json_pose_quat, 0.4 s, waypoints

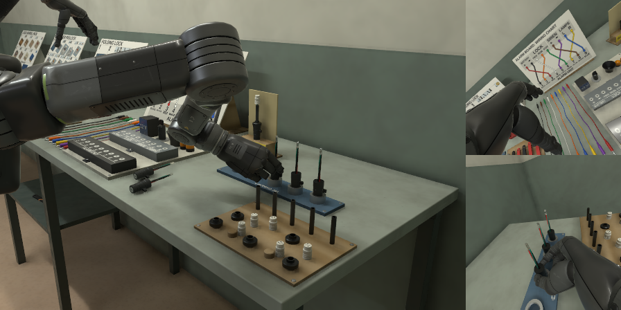R 581 -313 851, 78 -4 -62, -5 -100 0, 9, tips 15 30 124, 15 62 125, 7 45 63, -10 42 56, -22 42 51. L 439 362 1104, 0 0 -100, -100 0 0, 96, tips 15 12 123, 21 -106 124, 4 -106 125, -13 -107 122, -28 -104 102. Base. Camera -113 -926 1197, 64 70 -32, 74 -68 0
{"right": {"position": [0.581, -0.313, 0.851], "rotation": [0.010, 0.900, -0.024, 0.435], "gripper": 0.009, "thumb": [0.015, 0.030, 0.124], "index": [0.015, 0.062, 0.125], "middle": [0.007, 0.045, 0.063], "ring": [-0.010, 0.042, 0.056], "little": [-0.022, 0.042, 0.051]}, "left": {"position": [0.439, 0.362, 1.104], "rotation": [0.001, 0.707, -0.707, -0.001], "gripper": 0.096, "thumb": [0.015, 0.012, 0.123], "index": [0.021, -0.106, 0.124], "middle": [0.004, -0.106, 0.125], "ring": [-0.013, -0.107, 0.122], "little": [-0.028, -0.104, 0.102]}, "base": [0.000, 0.000, 0.000]}

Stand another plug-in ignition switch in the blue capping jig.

{"right": {"gripper": 0.013, "thumb": [0.015, 0.027, 0.124], "index": [0.015, 0.066, 0.125], "middle": [0.007, 0.045, 0.062], "ring": [-0.011, 0.042, 0.056], "little": [-0.021, 0.041, 0.051]}}
